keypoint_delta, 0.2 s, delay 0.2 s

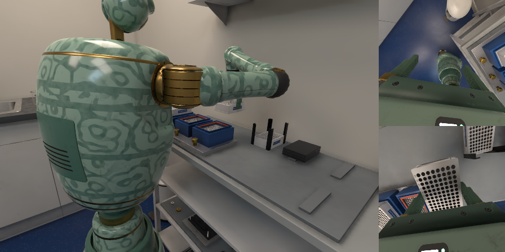R 194 215 927, 1 100 0, 60 -1 -80, 81. L -349 181 1100, 0 100 1, 96 0 -26, 110. Base. Camera 400, 0 33 94, 100 -1 0

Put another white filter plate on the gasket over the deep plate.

R404500530506499490490501511 L500500500 B500500500
